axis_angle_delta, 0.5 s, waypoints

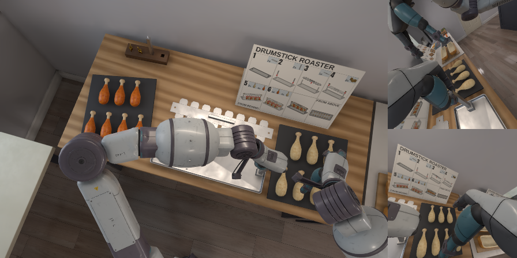R 701 57 294, 0 0 -100, 100 0 0, 119, tips 21 -13 152, 30 130 154, 6 130 155. L 646 176 175, 6 -5 -100, -47 88 -7, 1, tips 22 -43 153, 24 -72 155, 9 -56 78. Base. Camera 351 281 1216, 21 18 -96, 64 -77 0

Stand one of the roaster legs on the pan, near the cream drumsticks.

right position: 0.0 0.0 0.0
left position: 0.2 -0.2 -2.4; rotation: 0.57 0.41 -0.72 0.7; gripper: 0.0; thumb: 0.0 -0.6 -0.2; index: 0.0 0.5 -0.2; middle: 0.0 0.0 0.0
